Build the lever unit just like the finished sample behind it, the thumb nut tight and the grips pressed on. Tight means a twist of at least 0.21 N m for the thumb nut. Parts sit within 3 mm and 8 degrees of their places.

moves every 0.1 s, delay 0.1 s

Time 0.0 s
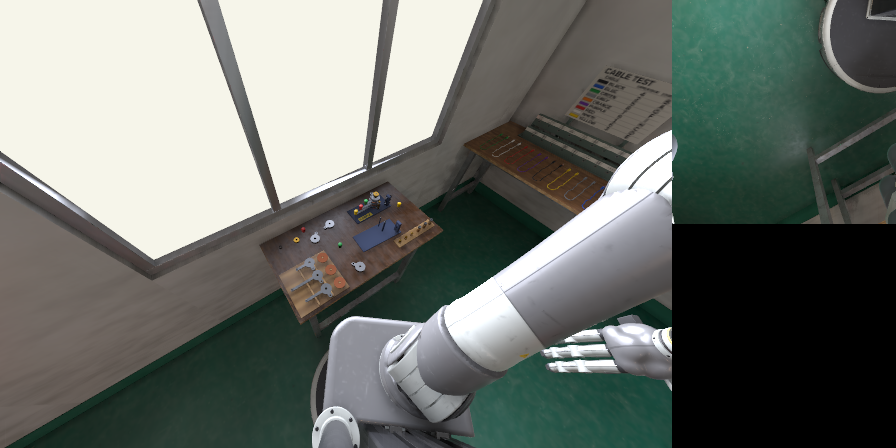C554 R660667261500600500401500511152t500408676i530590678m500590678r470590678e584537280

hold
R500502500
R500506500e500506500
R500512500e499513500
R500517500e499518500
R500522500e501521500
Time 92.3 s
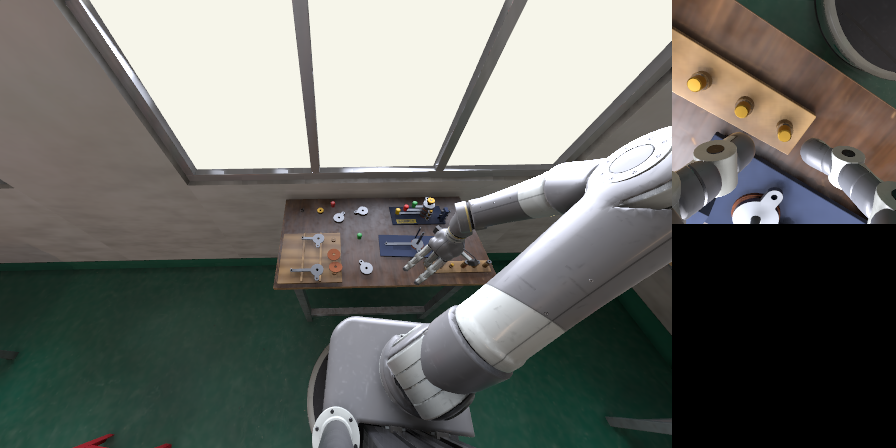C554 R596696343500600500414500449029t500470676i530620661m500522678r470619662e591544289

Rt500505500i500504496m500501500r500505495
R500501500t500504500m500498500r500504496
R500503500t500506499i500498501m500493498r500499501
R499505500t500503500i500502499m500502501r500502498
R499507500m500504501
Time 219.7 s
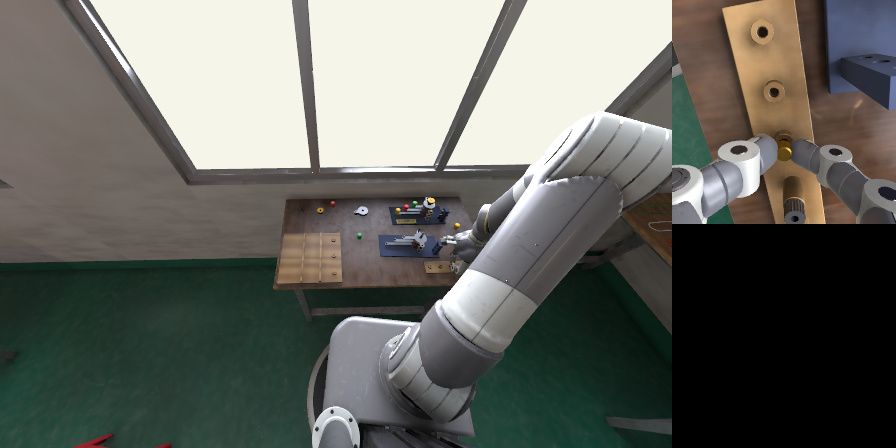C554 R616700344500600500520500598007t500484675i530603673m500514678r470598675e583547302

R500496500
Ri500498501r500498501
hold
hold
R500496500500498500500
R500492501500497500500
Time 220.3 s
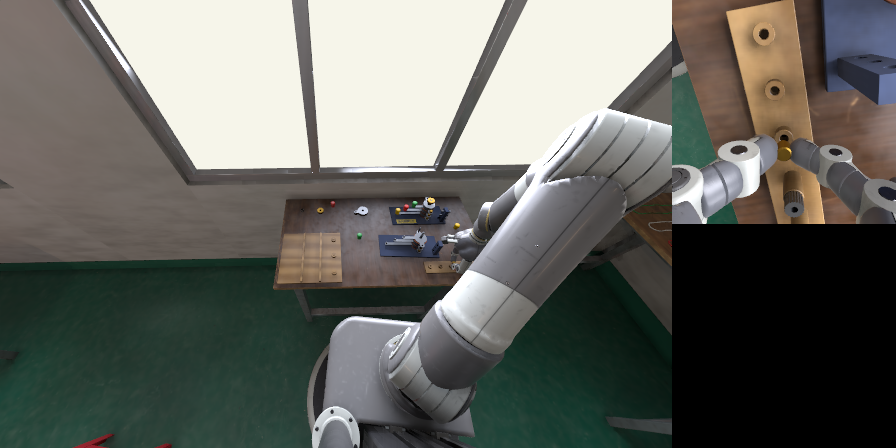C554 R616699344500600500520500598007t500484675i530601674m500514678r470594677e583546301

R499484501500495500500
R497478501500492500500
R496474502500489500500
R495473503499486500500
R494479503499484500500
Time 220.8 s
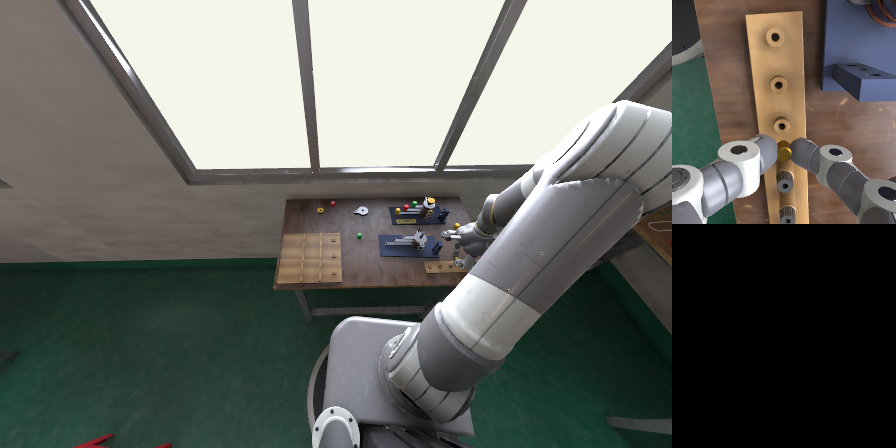C554 R615688345500600500504500600007t500484675i530601674m500514678r470594677e578540294

R492486503500483501500
R491491503500482501500
R491493504500482500500
R491496504499482500500
R491497503499482500500
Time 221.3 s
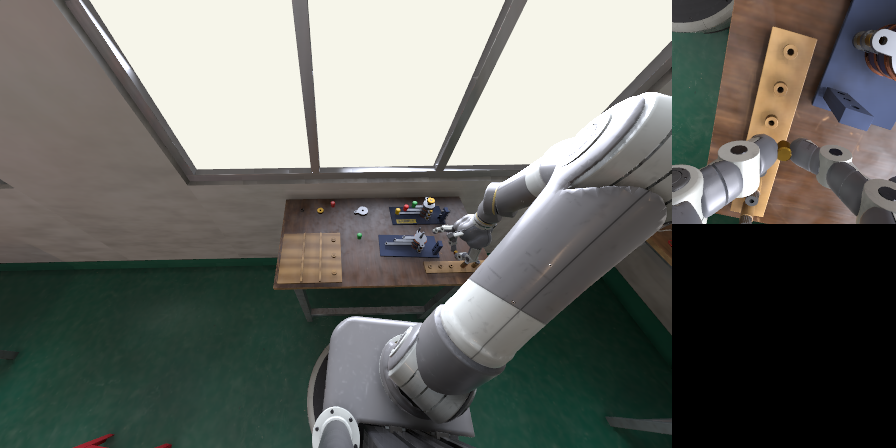C554 R610681347500600500471500596007t500484675i530601674m500514678r470594677e576538291

R491498503500483500500
R490498503500483500500
R491498504500482500500
R491498504500482500500
R491498503500482500500
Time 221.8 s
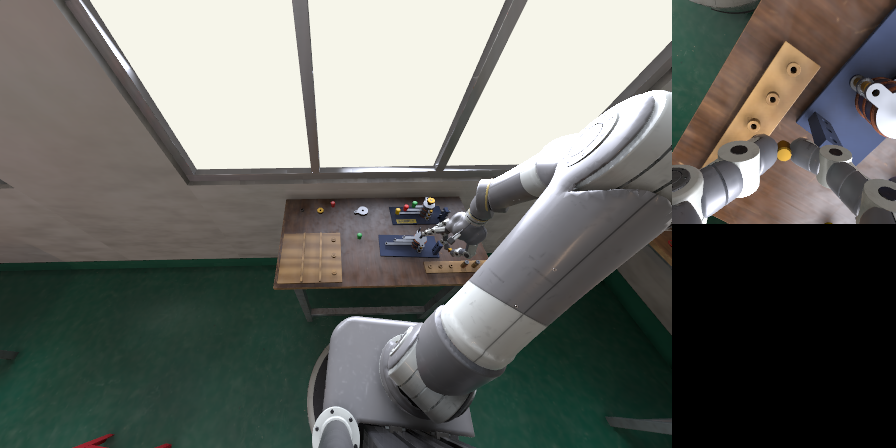C554 R605680349500600499440501580007t500484675i530601674m500514678r470594677e576537290

R491498503500482501500
R491498504500482501500
R491498504500482500500
R490498503500482500500
R491499503500483500500
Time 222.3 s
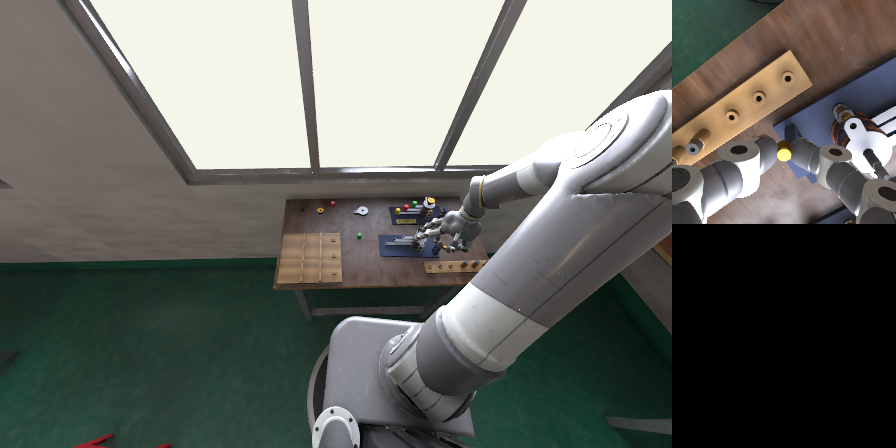C554 R600679350500600499416501554007t500484675i530601674m500514678r470594677e576537289

R491499504500483500500
R491499504500482500500
R490499504500482500500
R490500504500482500500
R489502506500482500500
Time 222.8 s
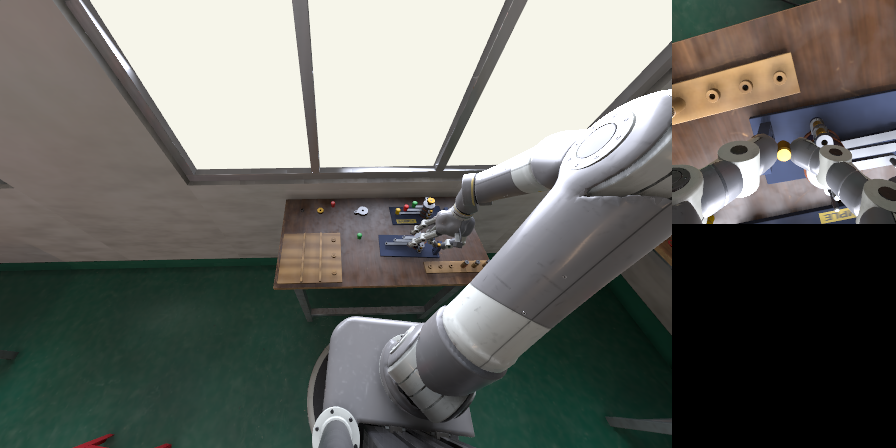C554 R595678353501600500402501522007t500484675i530601674m500514678r470594677e576537289

R489504507500482500500
R488508510500484500500
R489511511500487500500
R490513511501490500500
R493513509501493499500
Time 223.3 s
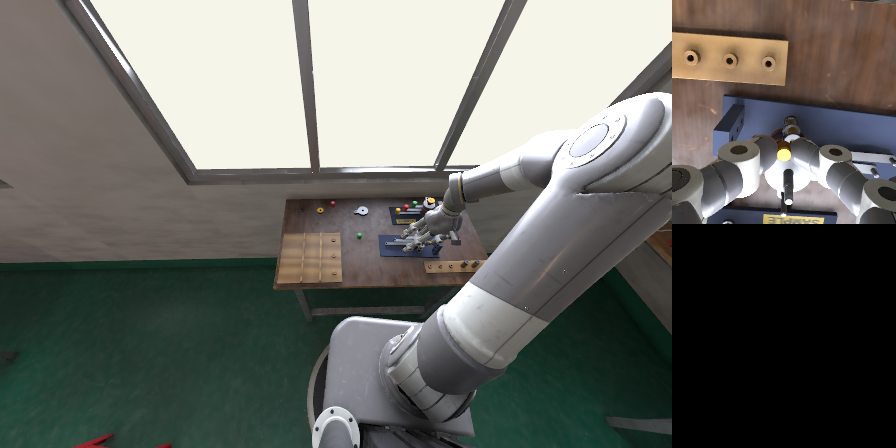C554 R589683357501600500400501492007t500484675i530601674m500514678r470594677e578540293

R496511505
R499508503500499500500
R500505501
R500503501
hold
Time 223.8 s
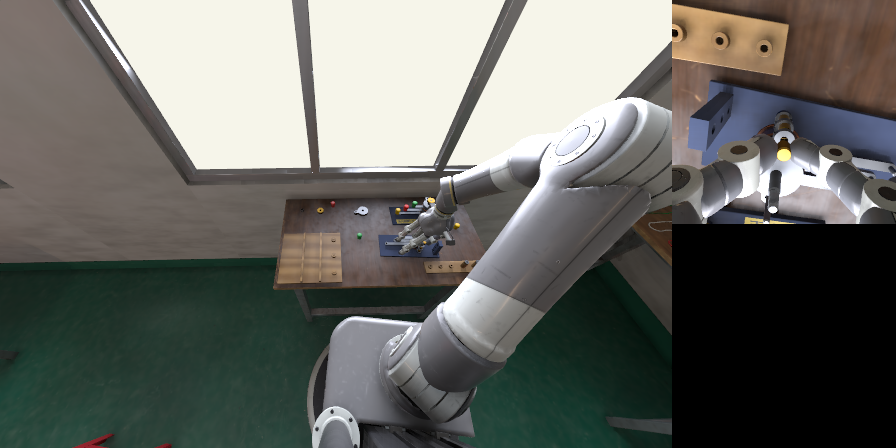C554 R587688360501600500401501487007t500484675i530601674m500514678r470594677e579542297

hold
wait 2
R500501500
hold
R500502500
R500503500
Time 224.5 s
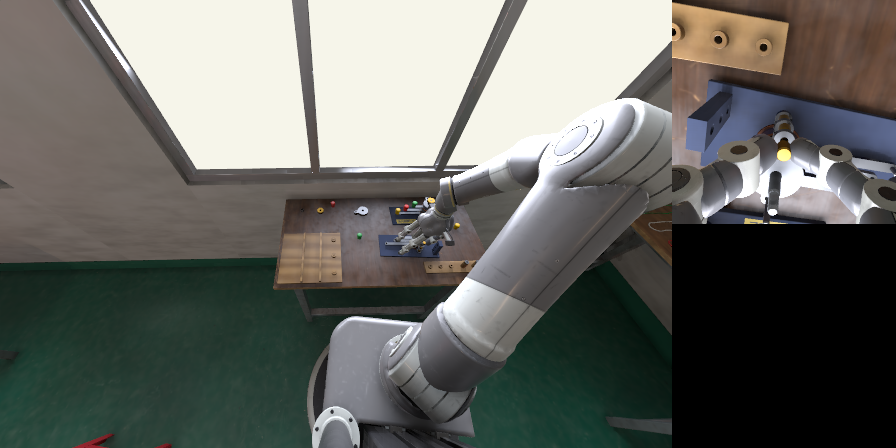C554 R588688360501600500401501487007t500484675i530601674m500514678r470594677e580543298

R500503500
R500502500
R499502500
R499502500
R500502500
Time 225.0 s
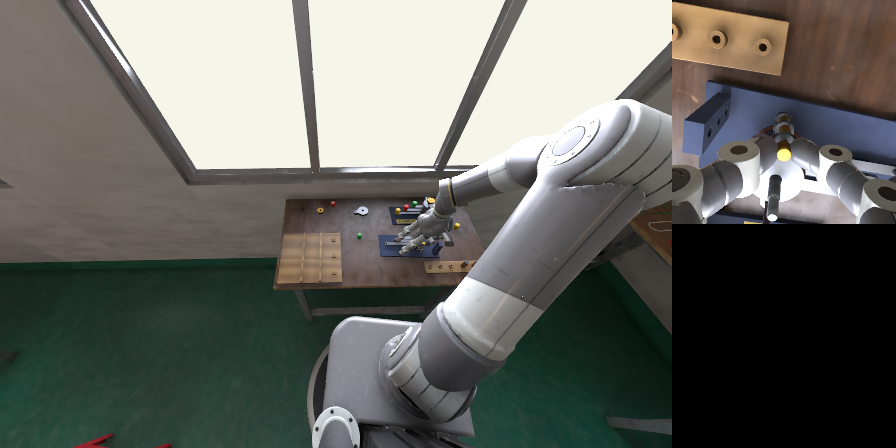C554 R587690360501600500401501487007t500484675i530601674m500514678r470594677e580543299

hold
R500501500
hold
hold
hold
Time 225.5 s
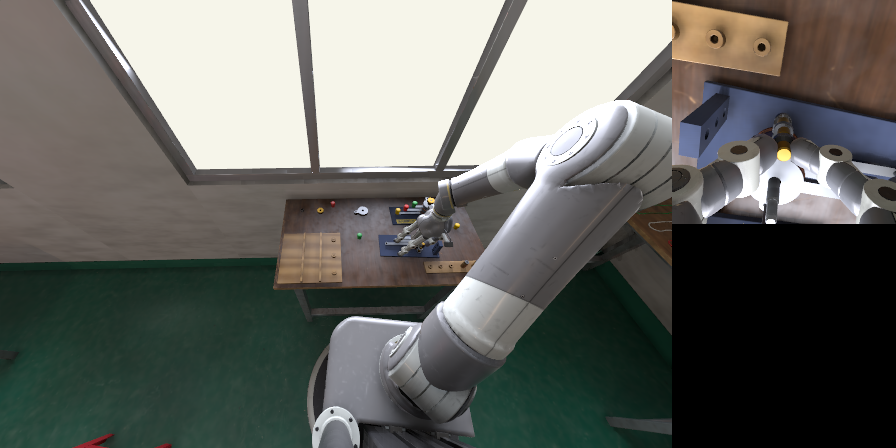C554 R587690360501600500401501487007t500484675i530601674m500514678r470594677e580544299

Rt500503499i500499500m500495498
Rt500501500i500499500m500499500
Rt500498500i500501500m500501500
Rt500497500m500502500
Rt500496500m500503500
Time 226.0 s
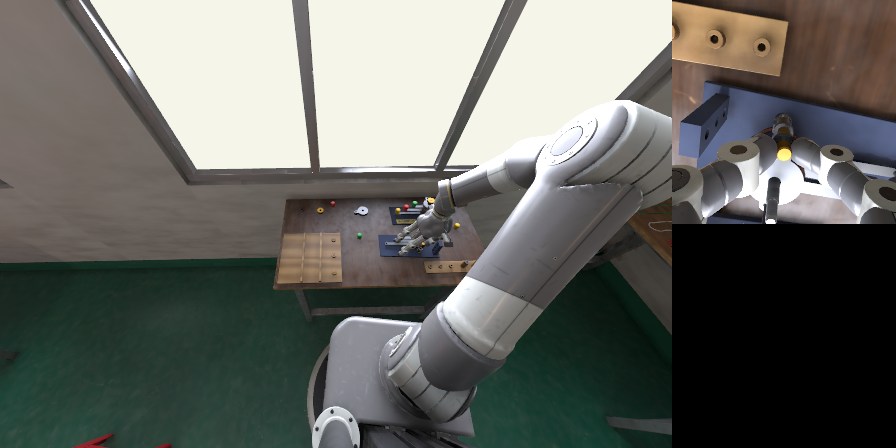C554 R587690360501600500401501487010t500482676i530602674m500515678r470594677e580544299

Rt500496500i500499500m500503500
Rt500498500i500506496m500504500r500509496
Rt500498500i500515490r500517491
Ri500518487r500521487
Rr500519487
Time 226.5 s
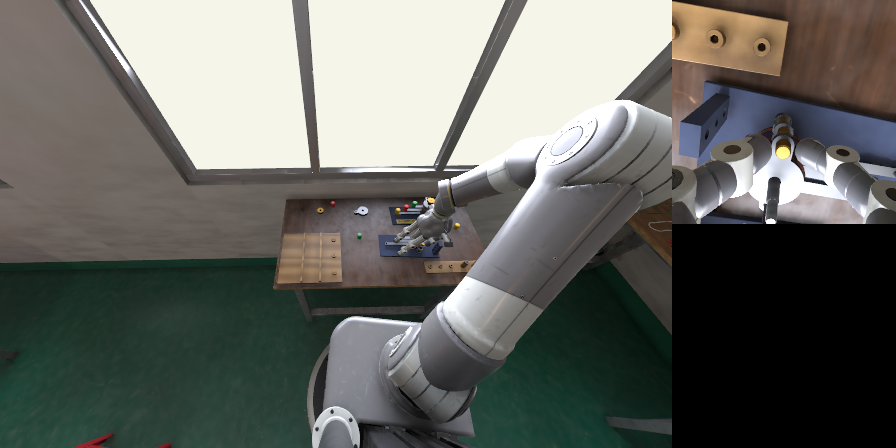C554 R587690360501600500401501487018t500478676i530611668m500520678r470606671e580544299

Ri500510492r500513490
Rr500508493
Ri500504497r500504497
Ri500501499r500503497
Rr500505496
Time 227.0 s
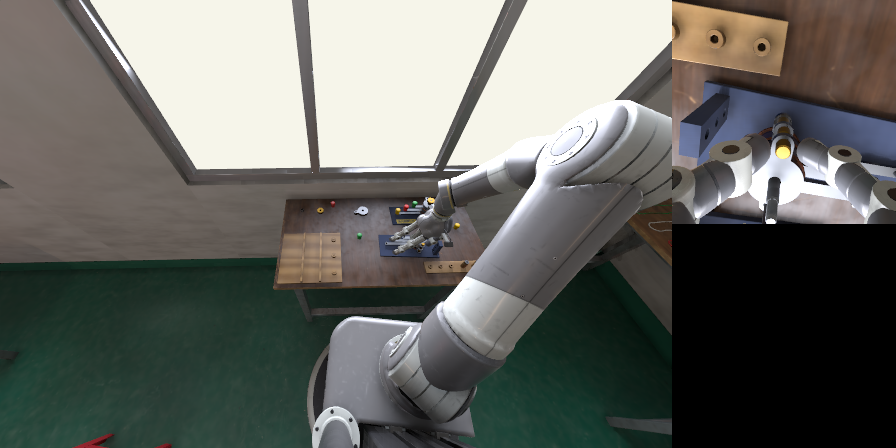C554 R587690360501600500401501487019t500478676i530624658m500520678r470621660e580544299

R500498500
R500495500i500502498
R499489499i500503497
R498483498
R492476501500497500500t500496500m500504500
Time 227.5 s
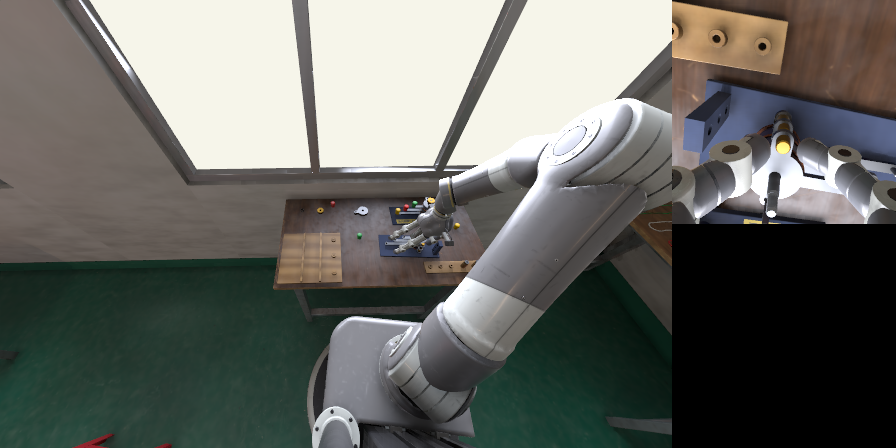C554 R587687360501600500401501487019t500478676i530622659m500520678r470625657e578541296

R481472506500493501500i500504496
R473475512499490501500t500493500m500507500
R472485519499486500500t500495500
R474495525500483500500t500495500m500505500
R477502527500483501500
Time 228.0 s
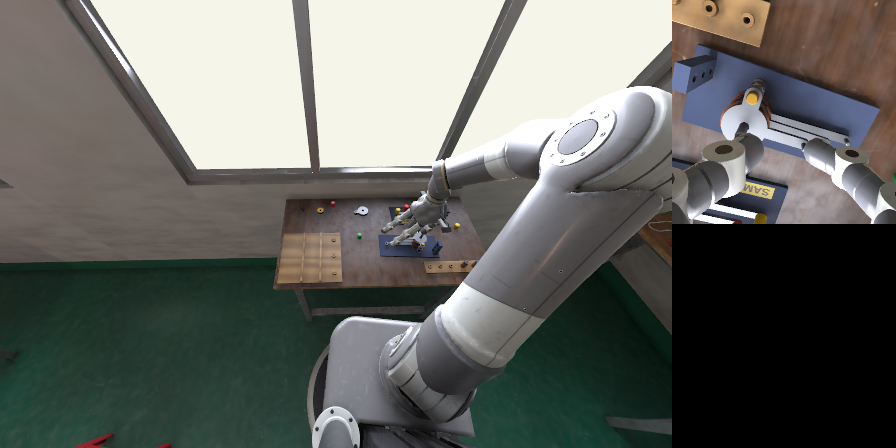C554 R575675366501600500405501469032t500471676i530622659m500527678r470625657e574539295

R478504526500483501500t500496500m500504500
R479505526500483500500
R479505526500482500500t500496500m500504500
R479505525500482500500
R480505525501483500500t500496500m500504500
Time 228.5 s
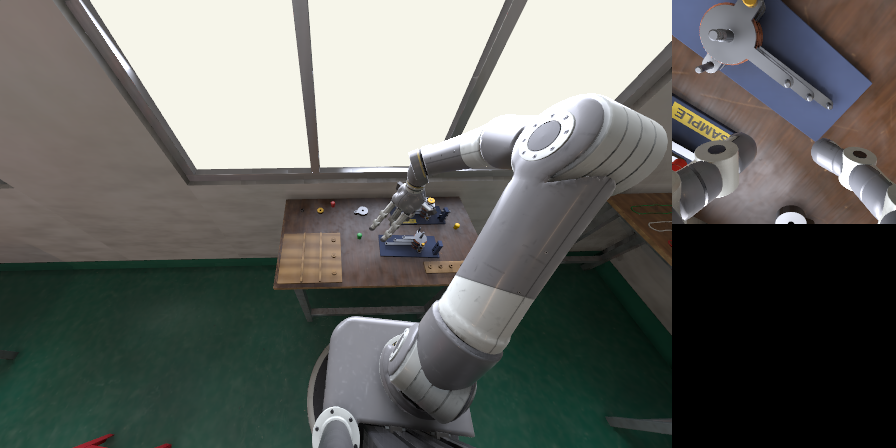C554 R564678381500600499421500439042t500466676i530622659m500532678r470625657e575546307

R480505526501483500500
R480505526501483500500t500496500m500504500
R479504526501483500500
R479504526500483500500t500496500m500504500
R479504525500483500500
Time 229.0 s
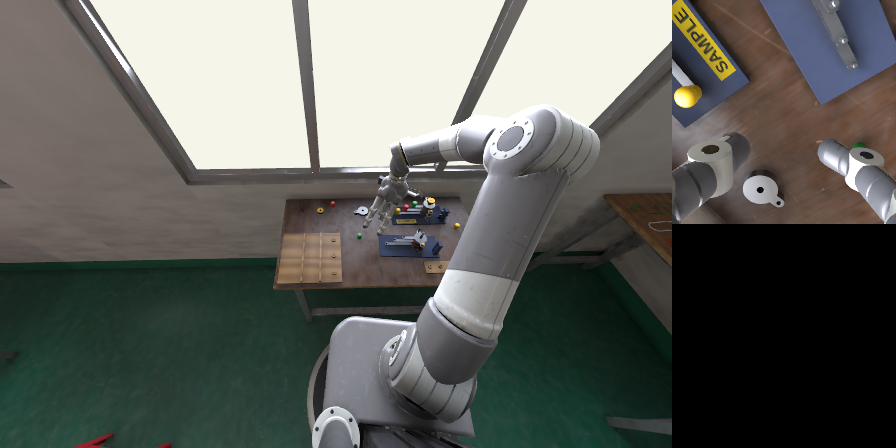C554 R552680395500600500446500416052t500462676i530622659m500537678r470625657e573556319

R479506525501483500500t500496500m500503500
R479508525501483500500
R479512524501485500500t500497500m500502500
R480516522501488500500m500502500
R483519518500492500500t500498500
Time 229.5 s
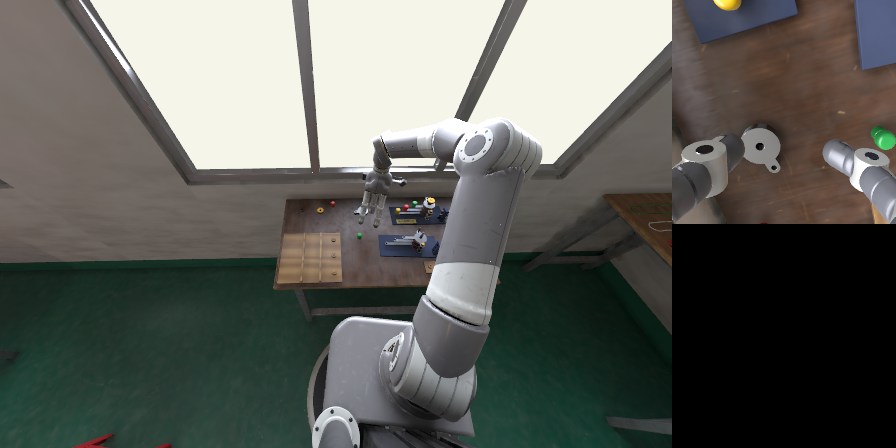C554 R541685409500600500474500403059t500458676i530622659m500540678r470625657e568567330

R486520514500495500500
R489520511501496500500
R491518508
R494513506501499500500
R496508504501499500500
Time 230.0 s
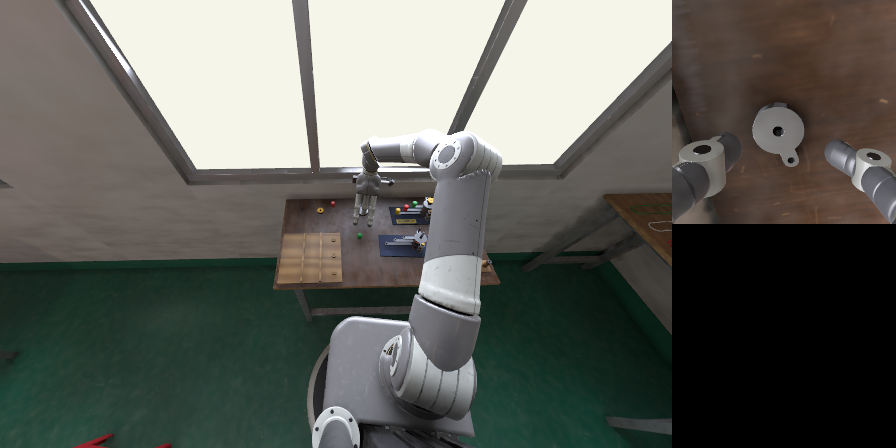C554 R534696416500600500482500402061t500457676i530622659m500541678r470625657e564577337

R498504502
hold
hold
hold
R500501499
R500503499
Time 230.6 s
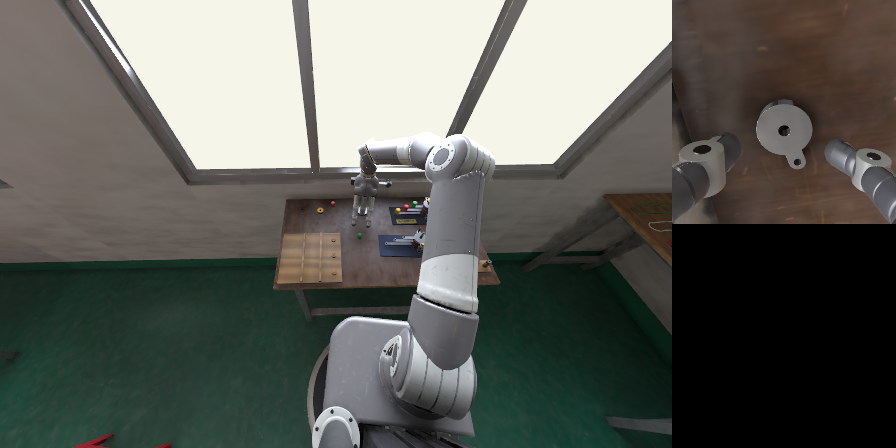C554 R533697417500600500483501401061t500457676i530622659m500541678r470625657e564578337

R500505500
R500508500
R500510500
R500511500
R500511500
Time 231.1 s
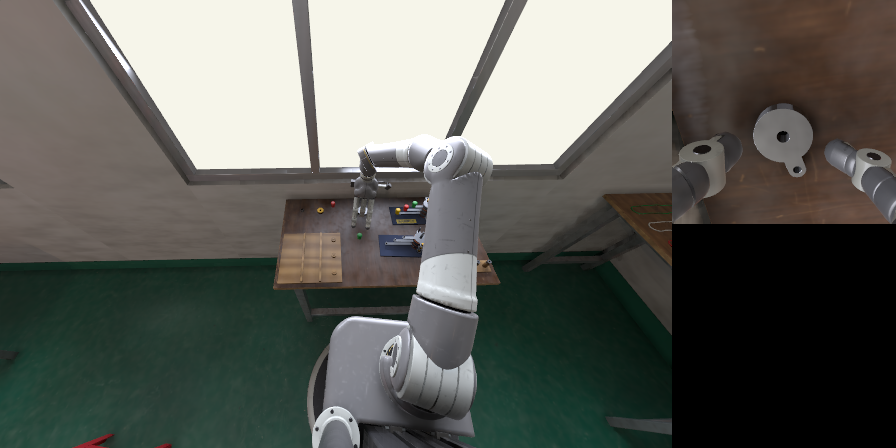C554 R533701417500600500483501401061t500457676i530622659m500541678r470625657e564580339

R500509500
R500506500
R500503500
hold
hold
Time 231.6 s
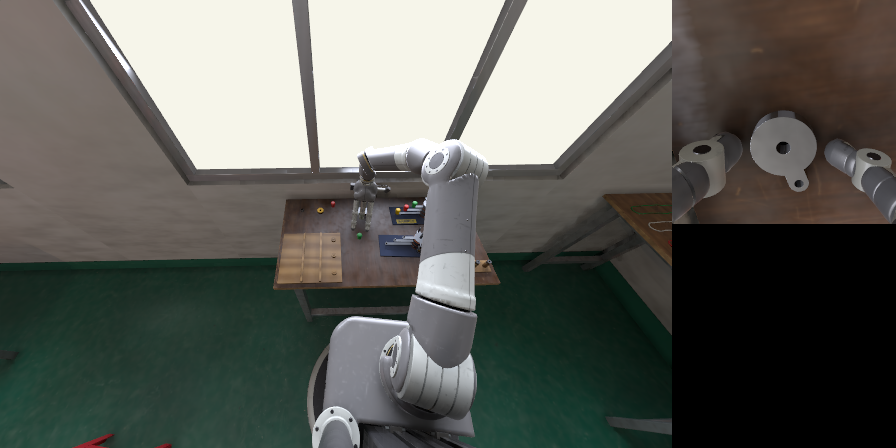C554 R533705417500600500483501401061t500457676i530622659m500541678r470625657e564582340

R500501500
Rt500504500i500503498m500496500
Rt500510500m500495500
Rt500506500m500495500
Rt500505500m500495500
Rt500504500m500495500
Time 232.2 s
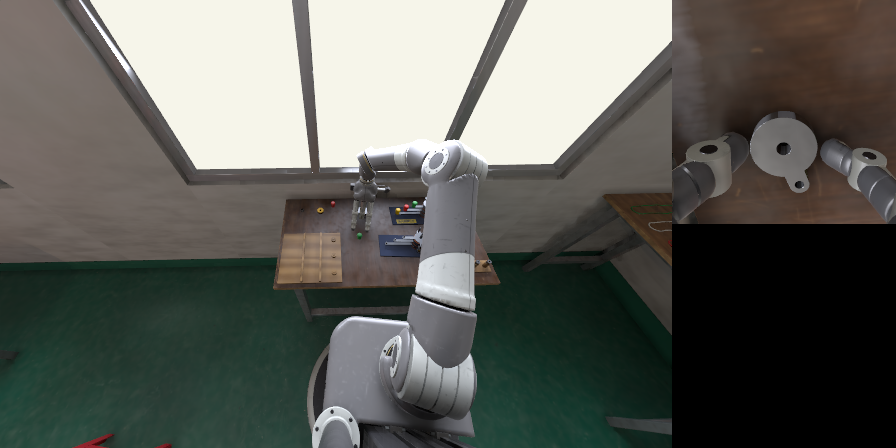C554 R533705417500600500483501401051t500463676i530624657m500537678r470625657e564582340

Rt500501500m500499500
Rt500506499i500498502m500491498r500498502
Rt500513496i500493506m500480494r500494505
Rt500520494i500493506m500470490r500493506
Ri500492506r500492506
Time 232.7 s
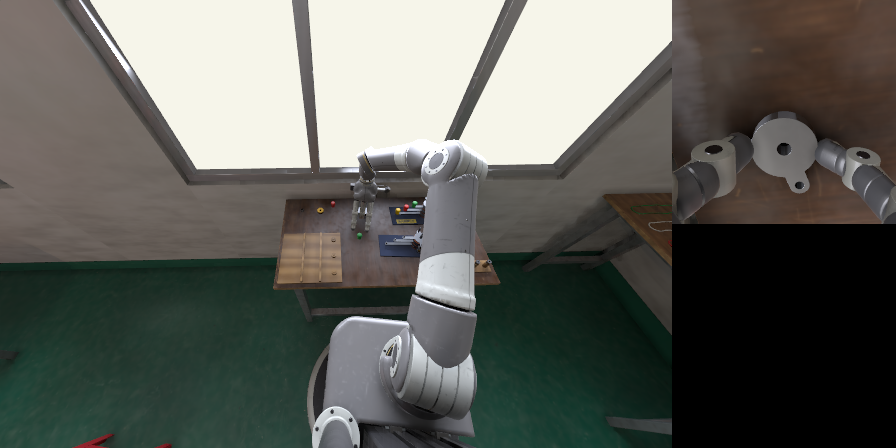C554 R533705417500600500483501401043t500466675i530619661m500533678r470620661e564582340

Rt500520494i500492506m500471490r500492506
Ri500492506r500492506
Ri500492505r500492505
Ri500492505m500472491r500492505
Rt500519495i500492505r500492505
